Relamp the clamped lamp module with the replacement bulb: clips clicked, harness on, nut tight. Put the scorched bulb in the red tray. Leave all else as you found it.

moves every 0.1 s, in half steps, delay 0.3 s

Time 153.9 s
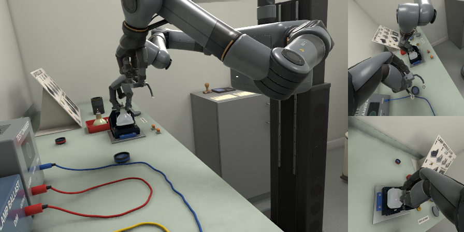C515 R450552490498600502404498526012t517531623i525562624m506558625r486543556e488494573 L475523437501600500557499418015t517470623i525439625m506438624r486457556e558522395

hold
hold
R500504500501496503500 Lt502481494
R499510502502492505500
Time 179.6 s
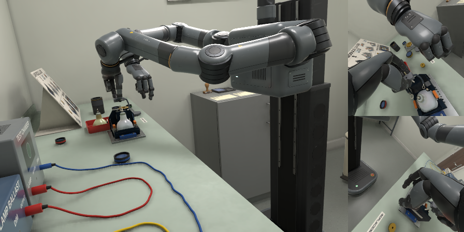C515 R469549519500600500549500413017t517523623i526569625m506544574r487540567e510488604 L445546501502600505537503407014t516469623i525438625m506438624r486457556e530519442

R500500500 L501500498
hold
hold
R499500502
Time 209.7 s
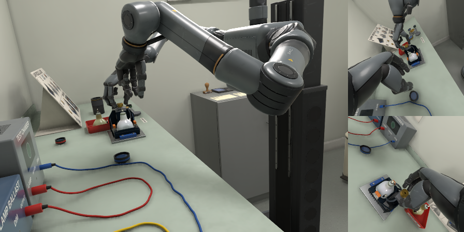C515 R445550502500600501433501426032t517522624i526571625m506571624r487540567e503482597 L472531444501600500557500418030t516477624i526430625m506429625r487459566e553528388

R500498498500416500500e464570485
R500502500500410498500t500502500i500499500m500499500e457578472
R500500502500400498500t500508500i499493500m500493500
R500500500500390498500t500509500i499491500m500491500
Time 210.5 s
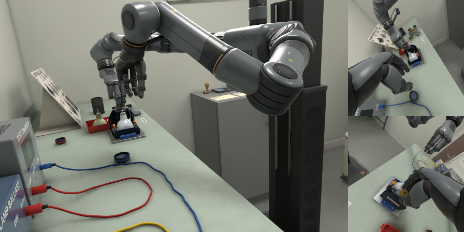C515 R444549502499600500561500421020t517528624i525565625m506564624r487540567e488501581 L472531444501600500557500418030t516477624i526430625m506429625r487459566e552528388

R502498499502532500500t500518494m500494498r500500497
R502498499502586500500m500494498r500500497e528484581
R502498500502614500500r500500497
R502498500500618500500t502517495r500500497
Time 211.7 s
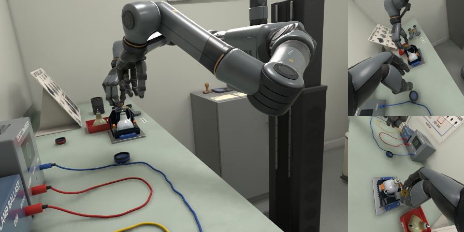C515 R445550502501600501445501416016t516531623i525564624m506563623r487541557e501490599 L472531444501600500557500418030t516477624i526430625m506429625r487459566e552528388

R498500500500602500500
R496500499502612500500
R496500499502616500500e452496417
R496500499502620500500
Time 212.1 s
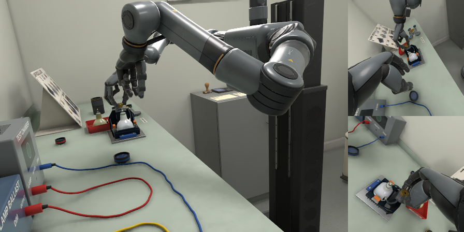C515 R445550502502600499404501472016t516531623i525564624m506563623r487542557e498488595 L472531444501600500557500418030t516477624i526430625m506429625r487459566e552528388

R498500501502620500500t504518494m500493497r500501500e460498398
R498500501502616500500t504516495i499493499m500494498e471490397
R498498501504582499500t502507498i500497499m500497499e485482423
R500498502504536499500t499500500i500501500m500501500r500499500
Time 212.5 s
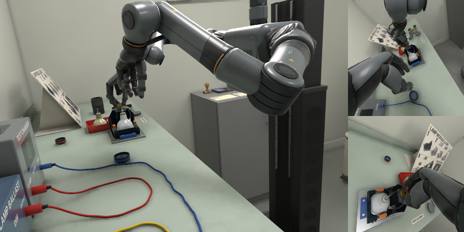C515 R445550501500600498418501557016t515531623i525564624m506563623r486542557e489488576 L472532444501600500557500418030t516477624i526430625m506429625r487459566e553528388

Rt500499500m500501500
R499500504500502498500t500498500i500502500m500502500
R500500502t500499500i500502500m500503500
Rt500498500i500504500m500504500
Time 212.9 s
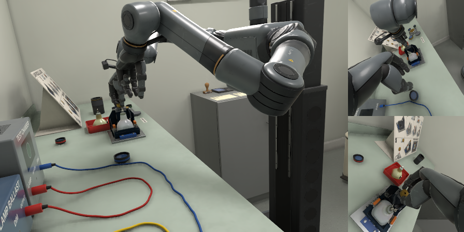C515 R445549501499600499444500583020t515528623i525565624m506564623r487542557e487485566 L472532444501600500557500418030t516477624i526430625m506429625r487459566e553528388

Rt500498500i500502500
hold
Rt501497500m500501500r500500502
Ri500501501m500502501r500499505
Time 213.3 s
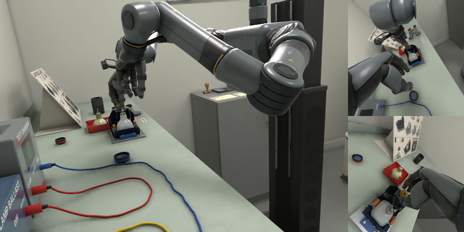C515 R445549501500600499444500583026t515526623i525568624m506568623r487542557e487485566 L472532444501600500557500418030t516477624i526430625m506429625r487459566e553528388

Rt501498500i500502501r500499507
Rt501499500m500502501r500498506
Rr500499505
Ri500501500
R500500500500498500500
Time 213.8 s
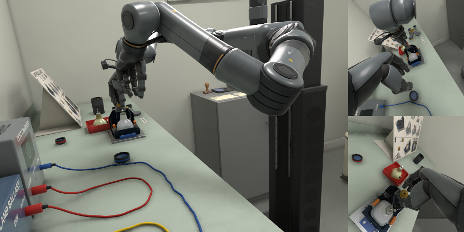C515 R445549501500600499444501583030t516523623i526570625m506570624r487541562e487485566 L472532444501600500557500418030t516477624i526430625m506429625r487459566e552528388

R500500500500464500500r500500501
R500500500500418500500e519490566
R501500502500390500500
R501498502498382500500
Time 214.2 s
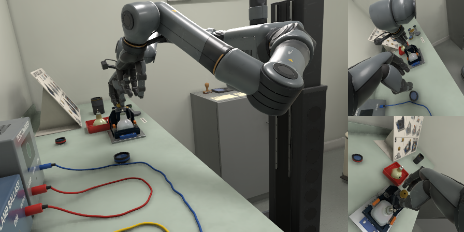C515 R445549501500600499441501581031t517523623i526571625m506571624r487540566e487485568 L472532444501600500557500418030t516477624i526430625m506429625r487459566e553528388

R501500502498382500500e545506599
R500500500498382500500
R500500498498390501500
R500498500498400501500
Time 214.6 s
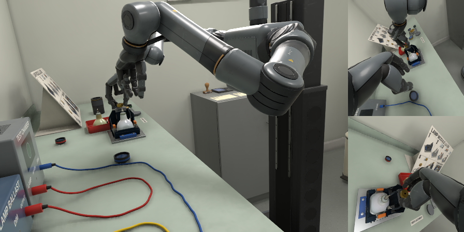C515 R445550501501600500403501523031t517523623i526571625m506571624r487540566e493485583 L472531444501600500557500418030t516477624i526430625m506429625r487459566e553528388

R500498502498408500500e523494526
R500498502498414500500
R498498500498420500500
R498498500500420500500e484520490
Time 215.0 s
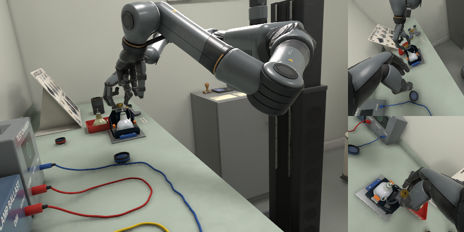C515 R445550502501600501422501438031t517523623i526571625m506571624r487540566e502486598 L472532444501600500557500418030t516477624i526430625m506429625r487459566e553528388

R499498498500416500500e471548483
R500500498499412498500e461570472
R500500500499404498500t500505500i499494500m500495500
R500500500500392498500t500511500i499489500m500489500
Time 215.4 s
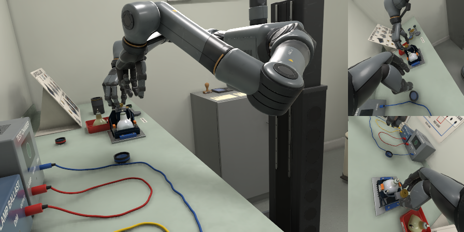C515 R445549502500600502473501404031t517523623i526571625m506571624r487540566e499491597 L472531444501600500557500418030t516477624i526430625m506429625r487459566e553528388

R500500498500384498500t500503500i500498500m500499500
R500500498500382498500t501509498i500496498m500497498r500501498e454522391
R500500498502408499500t502516495i499493497m500495497r500500497
R502498499502456499500t502521493i499490497m500491497
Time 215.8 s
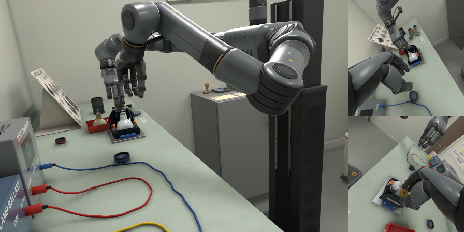C515 R444549502499600500546501411019t517528624i525565625m506564625r487540566e489502583 L472531444501600500557500418030t516477624i526430625m506429625r487459566e552528388

R502498500502516500500i499490497r500500497
R502498500502572500500t502521493i499489497m500493498r500500497e521488567
R502498500502606500500i499488497
R502498500500616500500m500493497r500500497
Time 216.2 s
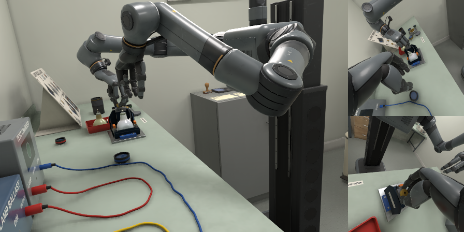C515 R444550501500600500584500445016t517530623i525565624m506562623r487540564e485503573 L472532444501600500557500418030t516477624i526430625m506429625r487459566e552528388

R502498500498612500500e552464586
R502500499498600500500r500501497
R500500500500592500500e539456542
R500500500500586500500
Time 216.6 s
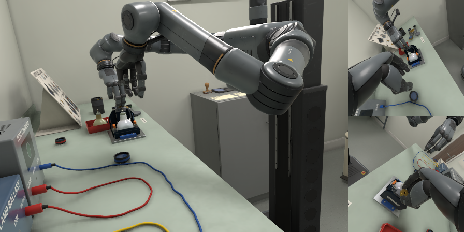C515 R444550502500600501522501402016t516531623i525564625m506562623r487540560e494497593 L472532444501600500557500418030t516477624i526430625m506429625r487459566e553528388

R500500498500584502500r500501499
R500498498500582502500
R500500500500584500500e499492496
R499500498500588500500
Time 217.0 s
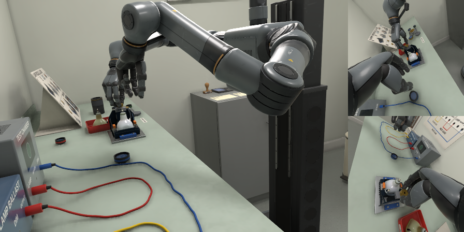C515 R445550502501600501455501411016t516530623i525564625m506562623r487541558e501491599 L472531444501600500557500418030t516477624i526430625m506429625r487459566e552528388

R499500498500594502500
R498500500500606502500e463498446
R498500500502614500500
R498500500502618500500
